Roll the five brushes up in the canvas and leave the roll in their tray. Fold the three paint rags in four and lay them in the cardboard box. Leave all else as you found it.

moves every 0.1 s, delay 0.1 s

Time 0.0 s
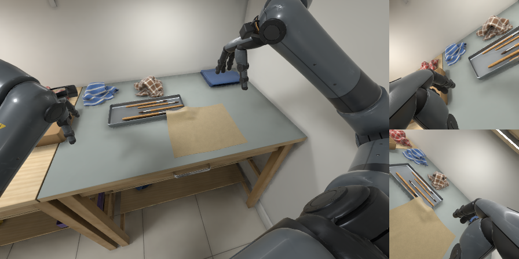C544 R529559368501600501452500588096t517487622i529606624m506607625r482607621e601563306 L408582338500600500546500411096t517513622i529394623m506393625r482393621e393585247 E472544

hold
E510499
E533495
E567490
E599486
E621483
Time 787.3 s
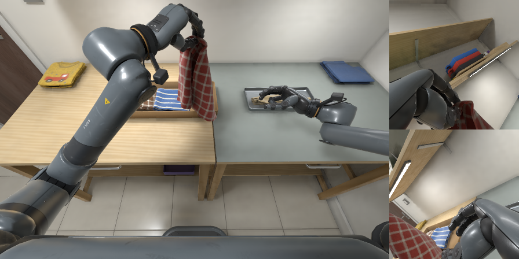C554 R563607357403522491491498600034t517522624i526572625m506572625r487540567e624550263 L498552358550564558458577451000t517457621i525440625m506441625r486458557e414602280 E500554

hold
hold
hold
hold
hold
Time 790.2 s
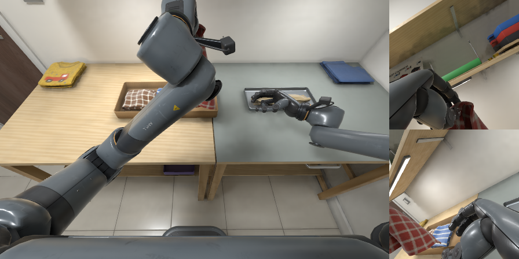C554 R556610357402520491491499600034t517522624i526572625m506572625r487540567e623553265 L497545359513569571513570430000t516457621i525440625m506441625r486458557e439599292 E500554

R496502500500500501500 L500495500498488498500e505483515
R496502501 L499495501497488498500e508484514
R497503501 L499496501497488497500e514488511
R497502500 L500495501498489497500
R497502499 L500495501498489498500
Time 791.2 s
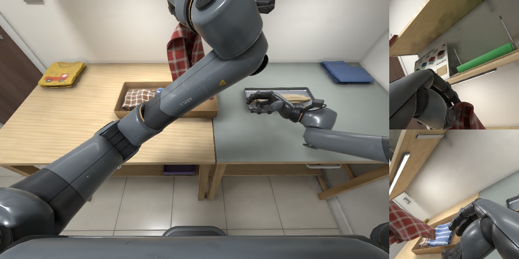C554 R552612357402519491491499600034t517522624i526572625m506572625r487540567e622555266 L496541359489575566548562438000t516457621i525441625m506441625r486458557e453586302 E500554

R497503500 L499495501498489497500e533501492
R497503499 L500496501497488498500e535501489
R497502499 L500496501497488498500e533498490
R497502500 L500496501498489498500e527496491
R497502500 Lm500519490e516497495
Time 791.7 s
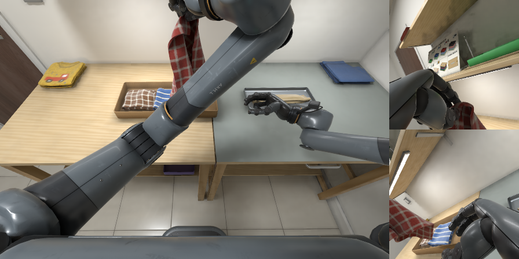C554 R551614357402519491491499600034t517522624i526572625m506572625r487540567e622556267 L496538360480579558563556446000t515457621i525441625m506441625r486458557e468584298 E500554

L499499500500498500500
hold
hold
hold
hold
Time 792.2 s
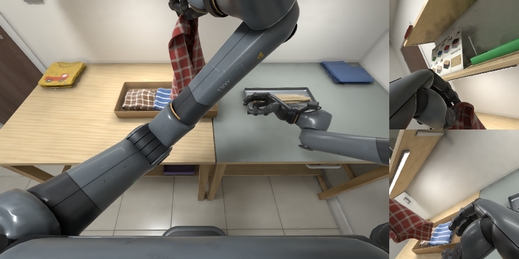C554 R550614357402519491491499600034t517522624i526572625m506572625r487540567e622557267 L496538360478579557565556449000t515457621i525441625m506441625r486458557e473584297 E500554

hold
hold
hold
hold
hold
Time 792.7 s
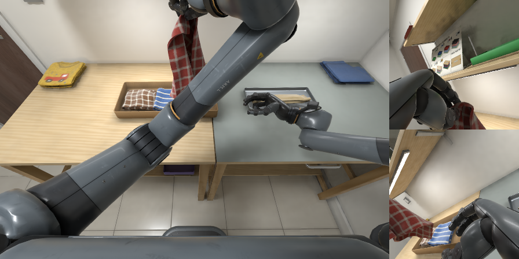C554 R550614357402519491491499600034t517522624i526572625m506572625r487540567e622557267 L496538360478579557565556449000t515457621i525441625m506441625r486458557e472584297 E500554

hold
hold
hold
hold
hold
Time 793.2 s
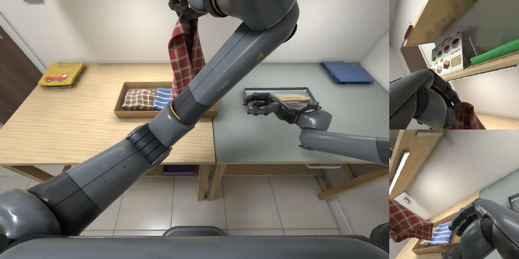C554 R550614357402519491491499600034t517522624i526572625m506572625r487540567e622557267 L496538360478579557565556449000t515457621i525441625m506441625r486458557e472584297 E500554

hold
hold
hold
hold
hold
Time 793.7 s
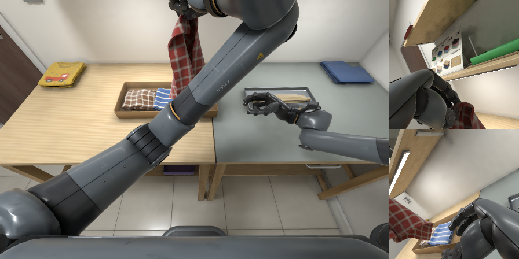C554 R550614357402519491491499600034t517522624i526572625m506572625r487540567e622557267 L496538360478579557565556449000t515457621i525441625m506441625r486458557e472584297 E500554

hold
hold
hold
hold
hold
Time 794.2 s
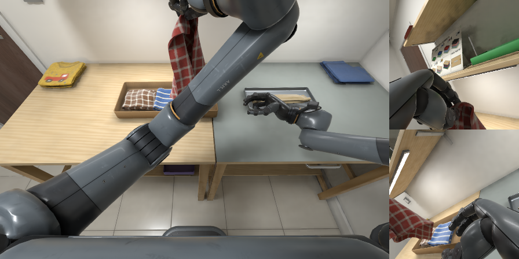C554 R550614357402519491491499600034t517522624i526572625m506572625r487540567e622557267 L496538360478579557565556449000t515457621i525441625m506441625r486458557e472584297 E500554

hold
hold
hold
hold
hold
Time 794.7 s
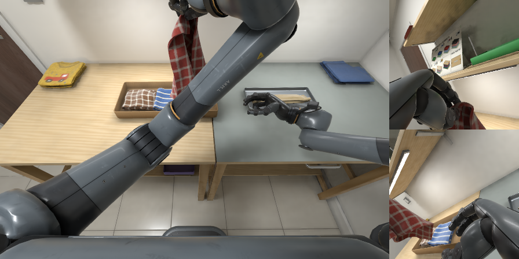C554 R550614357402519491491499600034t517522624i526572625m506572625r487540567e622557267 L496538360478579557565556449000t515457621i525441625m506441625r486458557e472584297 E500554

R500499500 L500499500
R500494500e500492502 L500494500e501494500
R500485500e500483501 L500485500e501486500
R500478500e500479500 L500478499e501479500
R499476499e500477499 L500476499e501477500
R499478499e500478500 L500478499e500478500
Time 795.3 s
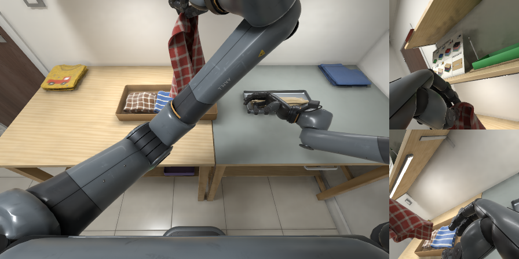C554 R550613357402519491491499600034t517522624i526572625m506572625r487540567e622557267 L496537360478579557565556449000t515457621i525441625m506441625r486458557e473584297 E500554

R500483500e499482501 L500484500e499483499
Re499490501 L499492500e499491499
R500499500
L500500500
hold
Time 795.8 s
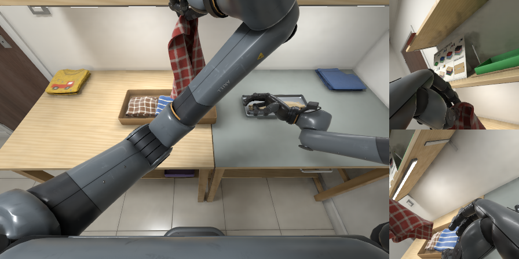C554 R550614357402519491491499600034t517522624i526572625m506572625r487540567e622556267 L496538360478579557565556449000t515457621i525441625m506441625r486458557e473584297 E500554

hold
hold
hold
hold
hold
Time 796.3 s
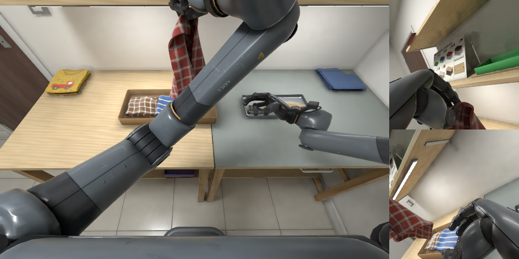C554 R550614357402519491491499600034t517522624i526572625m506572625r487540567e622556267 L496538360478579557565556449000t515457621i525441625m506441625r486458557e473584297 E500554

hold
hold
hold
hold
hold
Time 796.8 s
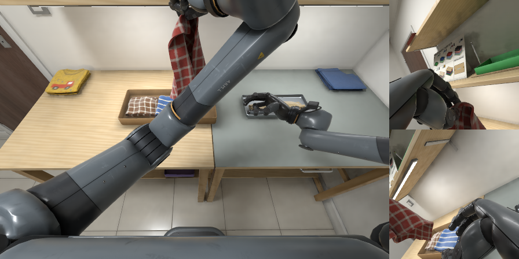C554 R550614357402519491491499600034t517522624i526572625m506572625r487540567e622556267 L496538360478579557565556449000t515457621i525441625m506441625r486458557e473584297 E500554

R498500501t500501500
R491504505500500502500t500499500i500501500m500501500
R483508510500499503500
R479510513500499504500
R478510514500499504500t500498500i500501500m500501500
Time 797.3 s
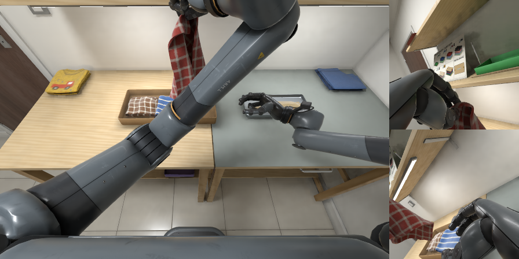C554 R545616360402516490490498599035t517521624i526573625m506573625r487540567e620559270 L496538360478579557565556449000t515457621i525441625m506441625r486458557e473584297 E500554

R479511513499499504500t500499500
R479511512499499503500t500499500i500501500m500501500
R479511513500499503500t500499500m500501500
R479511513500499504500i500501500m500501500
R479511514500499504500t500499500m500501500
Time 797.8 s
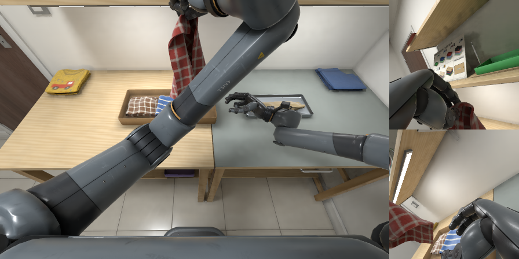C554 R534622367401508488487498599038t517520624i526574625m506574625r487540567e612569279 L496538360478579557565556449000t515457621i525441625m506441625r486458557e473584297 E500554

R478511514500500503500
R477509513499499503500t500499500
R477506511499498503500
R476505510499498503500
R476504510500498503500
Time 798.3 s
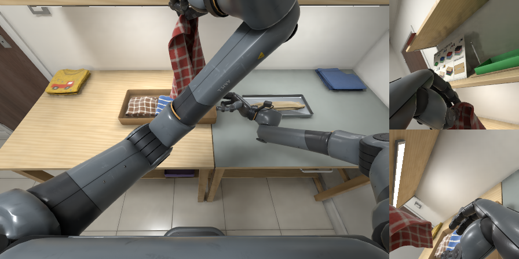C554 R522626373401502484484498599039t517519624i526575625m506575625r487540567e601578287 L496538360478579557565556449000t515457621i525441625m506441625r486458557e473584297 E500554

R476504510500498503500
R476505511499498503500
R476506511499498504500
R477505510499499503500
R485503506
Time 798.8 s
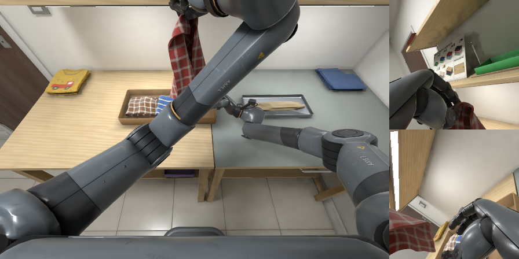C554 R509629379402495480480498598039t517519624i526575625m506575625r487540567e587584294 L496538360478579557565556449000t515457621i525441625m506441625r486458557e473584297 E500554

R495500502500500501500
hold
hold
hold
hold
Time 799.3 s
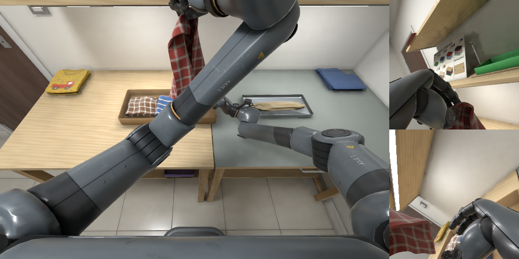C554 R506629380402493480480498598039t517519624i526575625m506575625r487540567e583586296 L496538360478579557565556449000t515457621i525441625m506441625r486458557e473584297 E500554

R500501500
hold
hold
hold
hold
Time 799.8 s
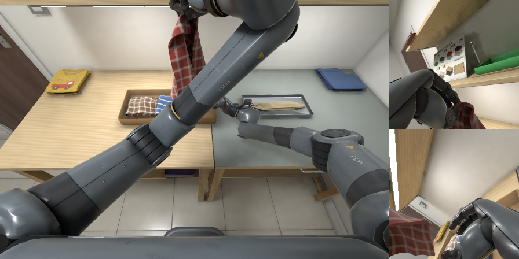C554 R506629380402493480480498598039t517519624i526575625m506575625r487540567e583586296 L496538360478579557565556449000t515457621i525441625m506441625r486458557e473584297 E500554

hold
hold
hold
hold
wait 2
R494498498500498500500
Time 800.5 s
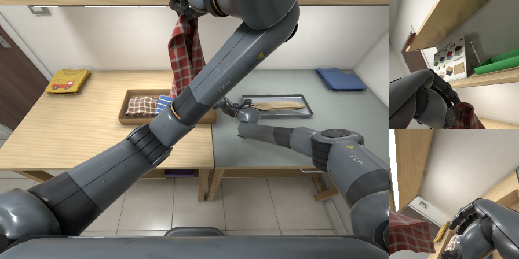C554 R506629380402493480480498598039t517519624i526575625m506575625r487540567e583586296 L496538360478579557565556449000t515457621i525441625m506441625r486458557e473584297 E500554

R488495496500497501500
R486494494500496501500
R486494494499496501500
R486495494499496502500
R486495494500496502500
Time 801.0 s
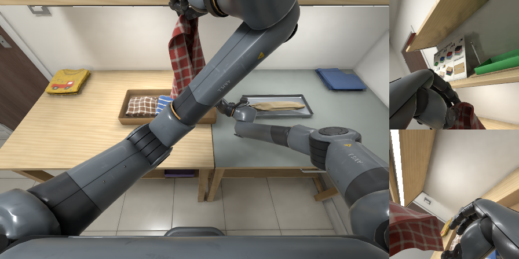C554 R500627377404492474474499597039t517519624i526575625m506575625r487540567e582585297 L496538360478579557565556449000t515457621i525441625m506441625r486458557e473584297 E500554

R488495495
R489495496
R489495496e502496502
R489495496
R488495496
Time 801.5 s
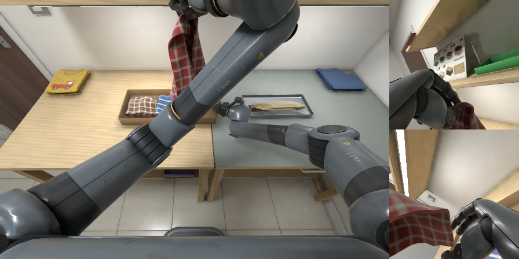C554 R494624375405490472472498596039t517519624i526575625m506575625r487540567e580585298 L496538360478579557565556449000t515457621i525441625m506441625r486458557e473584297 E500554

R488496496
R488496496
R490496497
R493497498
hold
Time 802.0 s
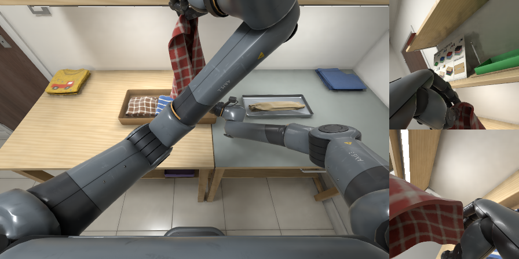C554 R488622373405490472472498596039t517519624i526575625m506575625r487540567e581584298 L496538360478579557565556449000t515457621i525441625m506441625r486458557e473584297 E500554

hold
Rt500504500i500496500m500497500
Rt500505499i500496499m500498499
R500500499t501516497i499491498m500492498r500500498
Rt500502500i500498500m500499500r500500501
Rt501510498i500494499m500494499r500500499
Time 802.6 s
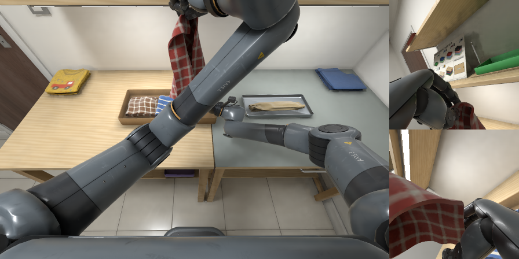C554 R488622373405490472472498596028t517525623i526569624m506571624r487540566e581584298 L496538360478579557565556449000t515457621i525441625m506441625r486458557e473584297 E500554

Rt500494501i500503501m500501501r500500501
Rt500498501i500499501m500499501
Ri500502501m500501501
Rt500508499i500495499m500496499r500500499
Rt500501500i500497500m500498500r500500501
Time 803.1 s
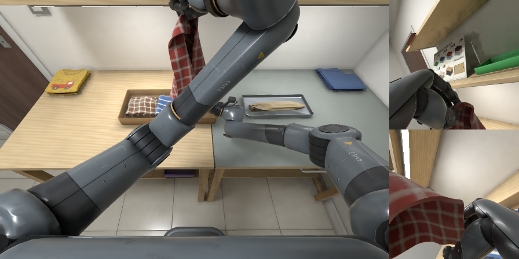C554 R488622373405490472472498596026t517526623i525568625m506569625r487540567e581584298 L496538360478579557565556449000t515457621i525441625m506441625r486458557e473584297 E500554

Rt500506499i500496499m500497499r500500499
Rt501514496i499492498m500493498r500500497
Rt500501500i500498500m500496500r500500501
Rt499499502i500498501m500497501r500500501
Rt499493502i500503501m500502501
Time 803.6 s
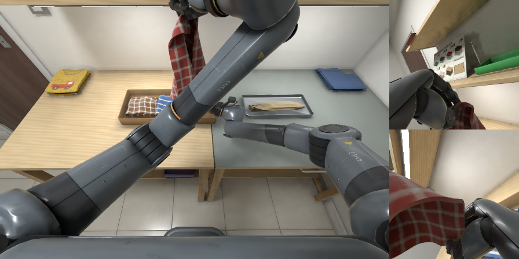C554 R488622373405490472472498596006t518538621i525560623m506562623r487540565e581584298 L496538360478579557565556449000t515457621i525441625m506441625r486458557e473584297 E500554

Rt501512497i499494498m500494498r500500499
Rt500501500i500498500m500498500r500500501
Rt500502501i500497501m500497501
Rt500499502i500498501m500498501r500500501
Rt500502501i500495500m500496501
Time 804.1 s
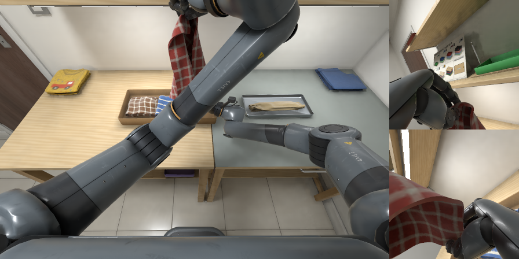C554 R488622373405490472472498596006t517537623i525559625m506559624r487540567e581584298 L496538360478579557565556449000t515457621i525441625m506441625r486458557e473584297 E500554

Rt500504500i499494500m500495500
Rt500505500i499494500m500495500
Rt500507499i499493499m500494499
Rt500504499i499493498m500494499
Rt500503499i500496499m500493499
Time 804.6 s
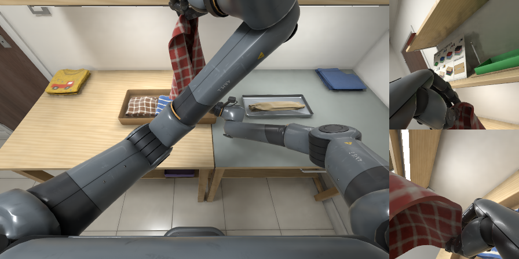C554 R488622373405490472472498596001t516537625i524554626m506554625r487540567e581584298 L496538360478579557565556449000t515457621i525441625m506441625r486458557e473584297 E500554

Rt501515495i499491497m500495497r500500499
Rt504529489i499485494m500489493r500500497
R505497497500501499500t506541480i498478490m500484489 L496500500500503500500e493503501
R512493494501503497500t506542478i498478490m500482489r500500497 L490501500500507500500e483506504
R516490491501504495500r500500497 L487502499500509500500e476508505
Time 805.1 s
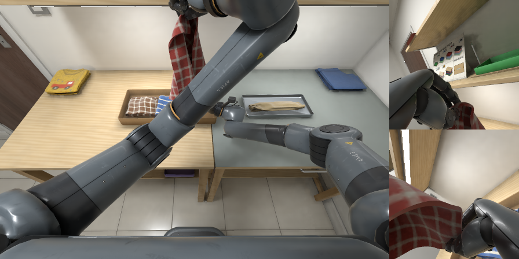C554 R488622372404491472472498596000t516537625i524552625m506552625r487540565e582584297 L495538360479579558564556448000t515457621i525441625m506441625r486458557e472584297 E500554

R516489489501504495500r500500497 L487503499500509500500e474507505
R517489489501504496500r500500497 L488502500500510500500e474506504
R517490490501504496500r500500497 L488502501500510500500e474505504
R517490491501503495500 L487501501500510500500e477506501
R516490491501503495500i498478490r500501497 L487501500500510500500e482509497
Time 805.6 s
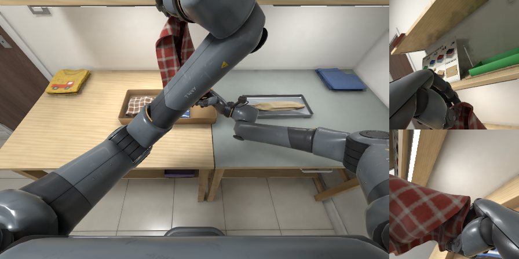C554 R497617368402499480480499598000t516538624i524552625m506552625r487540560e598580290 L489539360489579561554556437000t516457621i525441625m506441625r486458557e458588300 E500554

R515488491501503496500 L487503500500510499500
R515486492501503495500 L486505499500511499500
R514484494501502494500r500501499 L487506499500511500500
R514485495501502494500 L487507500500511500500e480512491
R514484495501502494500r500501499 L487507501500512500500e473509493
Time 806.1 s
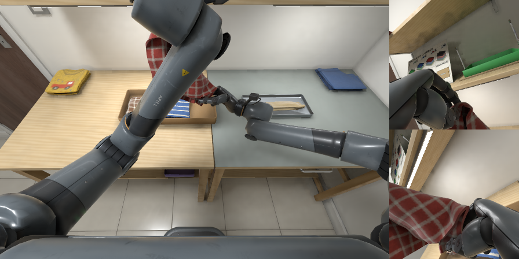C554 R506611364402510485485499599000t516538624i524551625m506552625r487541557e608574282 L482541360501579562541556428000t516457621i525441625m506441625r486458557e449594296 E500554

R513484495501502494500 L487507500500512500500e474509492
R513485495501502494500 L487507500500511500500e481511489
R514485494501502495500 L487506500500511500500e486512487
R515485495501502495500 L488506500500512500500e487512486
R514485496501502494500 L487507500500512500500
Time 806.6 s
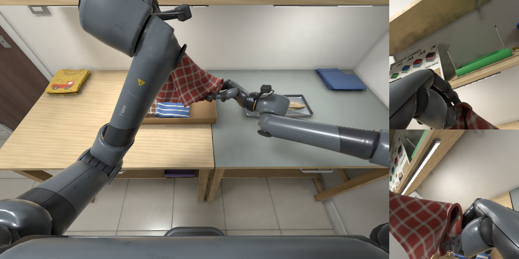C554 R514603361403521490489498599000t516538624i524551625m506552625r486542556e616566275 L475545361514579560524556421000t516457621i525441625m506441625r486458557e438600291 E500554

R509489498 L490505500500508500500
R503495499500500498500
hold
L501500500
hold
